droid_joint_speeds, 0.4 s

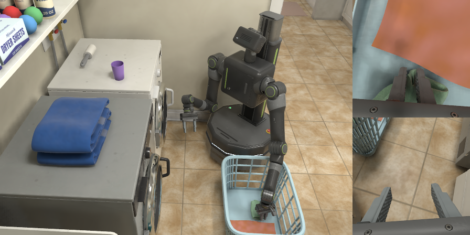R joints 5 -3 125 28 -104 126, 440 -114 381, 35 51 -79, 90 -41 14, 60. L joints 14 28 33 30 -49 39, 396 521 36, 5 9 -99, 88 -48 0, 13. Torso joints 223. Camera 1516 952 1751, -51 -57 -64, -74 67 0

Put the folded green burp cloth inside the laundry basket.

[0.00, 0.00, 0.00, 0.00, 0.00, 0.00, 0.46, 0.00, 0.00, 0.00, 0.00, 0.00, 0.00, 0.94, 0.000]
